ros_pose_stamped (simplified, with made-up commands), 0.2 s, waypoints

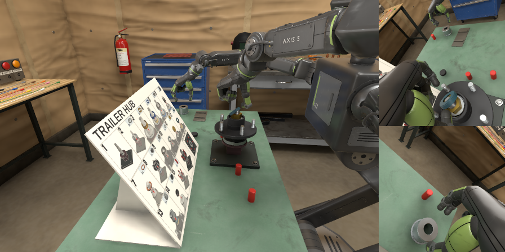R 642 -287 80, 0 0 -100, 99 14 0, 57, tips 15 11 124, 24 83 125, 6 83 125, -10 40 66, -21 39 60. L 393 86 186, -9 -13 -99, -72 70 -2, 28, tips 16 -17 107, 16 -76 107, 6 -44 70, -10 -41 62, -21 -39 57. Base. Camera 428 748 423, 16 -89 -43, -99 -17 -2
right_pose: {position: {x: 0.6415, y: -0.2874, z: 0.0805}, orientation: {x: -0.655, y: -0.755, z: 0.001, w: 0.002}}
right_gripper: {position: 0.0566}
right_thumb: {thumb_x: 0.0154, thumb_y: 0.0110, thumb_z: 0.1244}
right_index: {index_x: 0.0237, index_y: 0.0827, index_z: 0.1252}
right_middle: {middle_x: 0.0062, middle_y: 0.0825, middle_z: 0.1250}
right_ring: {ring_x: -0.0099, ring_y: 0.0401, ring_z: 0.0665}
right_little: {little_x: -0.0212, little_y: 0.0389, little_z: 0.0600}
left_pose: {position: {x: 0.3928, y: 0.0856, z: 0.1859}, orientation: {x: 0.387, y: -0.919, z: 0.043, w: 0.069}}
left_gripper: {position: 0.0281}
left_thumb: {thumb_x: 0.0164, thumb_y: -0.0170, thumb_z: 0.1069}
left_index: {index_x: 0.0164, index_y: -0.0761, index_z: 0.1075}
left_middle: {middle_x: 0.0065, middle_y: -0.0441, middle_z: 0.0705}
left_ring: {ring_x: -0.0098, ring_y: -0.0407, ring_z: 0.0618}
left_little: {little_x: -0.0214, little_y: -0.0393, little_z: 0.0565}
base: {forward: 0.0000, left: 0.0000, turn_left: 0.000}

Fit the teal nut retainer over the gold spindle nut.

right_pose: {position: {x: 0.6416, y: -0.2873, z: 0.0804}, orientation: {x: -0.655, y: -0.755, z: 0.002, w: 0.001}}
right_gripper: {position: 0.0564}
right_thumb: {thumb_x: 0.0153, thumb_y: 0.0117, thumb_z: 0.1244}
right_index: {index_x: 0.0237, index_y: 0.0831, index_z: 0.1252}
right_middle: {middle_x: 0.0062, middle_y: 0.0827, middle_z: 0.1250}
right_ring: {ring_x: -0.0098, ring_y: 0.0401, ring_z: 0.0659}
right_little: {little_x: -0.0209, little_y: 0.0389, little_z: 0.0601}
left_pose: {position: {x: 0.3928, y: 0.0858, z: 0.1888}, orientation: {x: 0.386, y: -0.919, z: 0.042, w: 0.070}}
left_gripper: {position: 0.0280}
left_thumb: {thumb_x: 0.0165, thumb_y: -0.0165, thumb_z: 0.1069}
left_index: {index_x: 0.0167, index_y: -0.0754, index_z: 0.1075}
left_middle: {middle_x: 0.0065, middle_y: -0.0440, middle_z: 0.0730}
left_ring: {ring_x: -0.0098, ring_y: -0.0407, ring_z: 0.0658}
left_little: {little_x: -0.0218, little_y: -0.0401, little_z: 0.0579}
base: {forward: 0.0001, left: 0.0000, turn_left: 0.000}
